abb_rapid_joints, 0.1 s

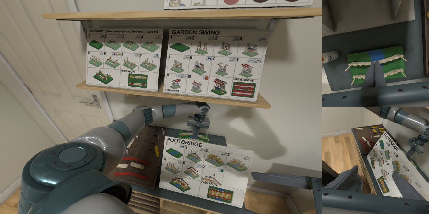R joints 53 44 -41 143 -88 78 -3, 393 -61 344, -1 71 -71, 100 1 0, 113. L joints 60 33 -64 81 -115 94 -110, 675 238 95, -1 -2 -100, -48 88 -1, 3. Torso joints 827. Base. Head 42 36. Camera 121 59 747, 60 54 -59, 67 -74 0
T_ROB_R: MoveAbsJ [52.6,44.5,-40.8,142.5,-87.6,77.9,-3.4], vmax, fine, tool0;
T_ROB_R: g_MoveTo 112.6;
T_ROB_L: MoveAbsJ [60.1,32.7,-64.1,81.4,-114.6,93.6,-109.6], vmax, fine, tool0;
T_ROB_L: g_MoveTo 2.7;
Set_torso [826.6];
Set_base [0.0,0.0,0.0];
Set_head [41.9,36.0];

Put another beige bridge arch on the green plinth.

T_ROB_L: MoveAbsJ [61.1,31.2,-63.9,76.7,-112.0,95.1,-112.8], vmax, fine, tool0;
T_ROB_L: g_MoveTo 0.1;
Set_base [0.0,-0.1,0.0];
